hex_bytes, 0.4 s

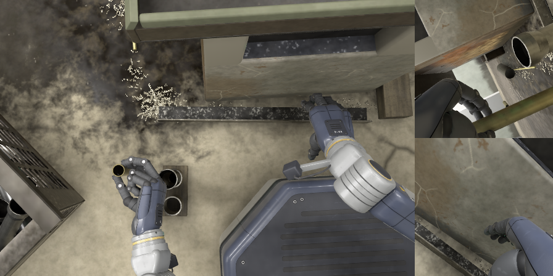R 218 751 90, 0 100 0, -6 0 100, 96, tips 15 -12 123, 21 106 124, 4 106 125, -13 107 122, -28 104 102. L -175 701 -5, -75 30 59, -62 -1 -79, 18, tips 14 -31 124, 22 -63 125, 5 -64 125, -10 -43 56, -22 -42 51. Camera 978, -1 100 9, 100 1 0

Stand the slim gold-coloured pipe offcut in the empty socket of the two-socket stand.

8008008008008008000008008008008008008008008008008008008008008008007F897A571B3581B910F83800800800800800800800800800800800800800800800
